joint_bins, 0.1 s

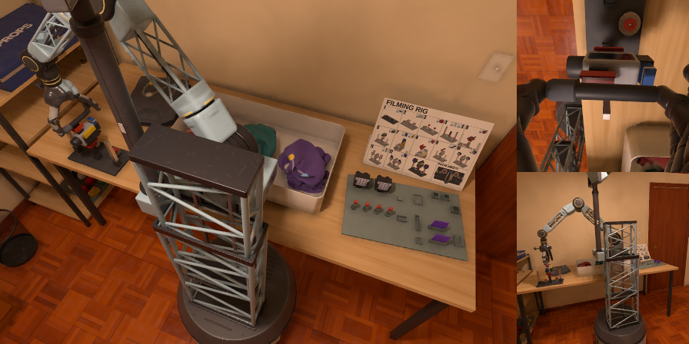R joints -72 40 16 93 -12 49 95, 141 717 254, -2 0 -100, 100 -6 -2, 119, tips 0 -74 176, 30 95 176, 0 69 179, -30 97 176. Torso joints 580. Base. Camera -507 -310 1181, 57 22 -79, 36 -93 0

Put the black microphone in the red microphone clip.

128 128 128 128 128 128 128 175 128 128 128 128 128 128 128 128 128 128 128 128 128 128 128 128
